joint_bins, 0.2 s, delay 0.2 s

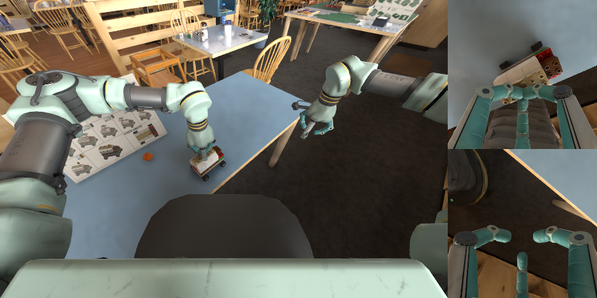R joints 100 51 -106 89 -113 98 -130, 535 -346 849, 0 0 -100, 73 -69 0, 40, tips 0 -28 133, 24 14 133, -25 14 133. L joints 94 26 -99 112 -119 98 9, 438 77 830, 0 0 -100, 70 -72 0, 0, tips 0 7 132, 5 -3 133, -6 -3 133. Torso joints 263. Base. Head 0 52. Camera 102 -1 1292, 62 0 -79, 0 -100 0

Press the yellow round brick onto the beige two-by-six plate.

128 128 128 128 128 128 128 72 128 128 128 128 128 128 128 128 128 131 128 129 128 131 130 126 0 128 128 128 128 128 128 128 128 128 128 128 128 128 128 128
